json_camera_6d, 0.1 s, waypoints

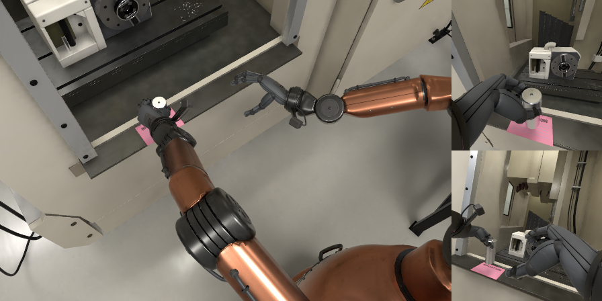R 40 -133 946, -85 30 44, -40 -90 -17, 71, tips 13 -3 104, 17 81 106, 3 81 105, -10 81 102. L -178 -118 1001, 15 -35 92, 95 31 -4, 31, tips 13 -17 104, 18 -60 105, 3 -61 105, -10 -55 103. Camera 1264, 2 -46 -89
{"right": {"position": [0.040, -0.133, 0.946], "rotation": [-0.342, 0.322, -0.883, -0.403, -0.899, -0.172], "gripper": 0.071, "thumb": [0.013, -0.003, 0.104], "index": [0.017, 0.081, 0.106], "middle": [0.003, 0.081, 0.105], "ring": [-0.010, 0.081, 0.102]}, "left": {"position": [-0.178, -0.118, 1.001], "rotation": [0.274, -0.884, -0.378, 0.950, 0.311, -0.039], "gripper": 0.031, "thumb": [0.013, -0.017, 0.104], "index": [0.018, -0.060, 0.105], "middle": [0.003, -0.061, 0.105], "ring": [-0.010, -0.055, 0.103]}}

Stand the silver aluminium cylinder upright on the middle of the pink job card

{"right": {"position": [0.040, -0.132, 0.946], "rotation": [-0.343, 0.321, -0.883, -0.401, -0.900, -0.171], "gripper": 0.071, "thumb": [0.013, -0.003, 0.104], "index": [0.017, 0.081, 0.106], "middle": [0.003, 0.082, 0.105], "ring": [-0.010, 0.081, 0.102]}, "left": {"position": [-0.186, -0.118, 1.006], "rotation": [0.208, -0.913, -0.350, 0.969, 0.241, -0.053], "gripper": 0.016, "thumb": [0.016, -0.048, 0.093], "index": [0.017, -0.042, 0.100], "middle": [0.003, -0.049, 0.101], "ring": [-0.010, -0.050, 0.101]}}
